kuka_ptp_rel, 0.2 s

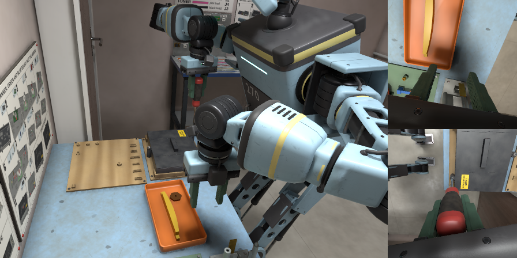R joints 125 28 -82 132 -74 93 2, 303 -80 1047, 0 0 -100, 97 23 0, 29. L joints 110 70 -86 126 -90 91 -36, 394 317 958, 0 -1 -100, -100 2 0, 50. Torso joints 433. Base. Camera 599 758 1399, -30 -82 -48, -95 29 9

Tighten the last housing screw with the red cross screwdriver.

R: PTP_REL {A1 -2.55, A2 -0.68, A3 2.55, A4 -0.19, A5 -1.05, A6 2.77, A7 -25.03}
R: GRIP(0.0)
L: PTP_REL {A1 0.00, A2 -0.07, A3 0.00, A4 -0.07, A5 0.00, A6 0.01, A7 0.00}
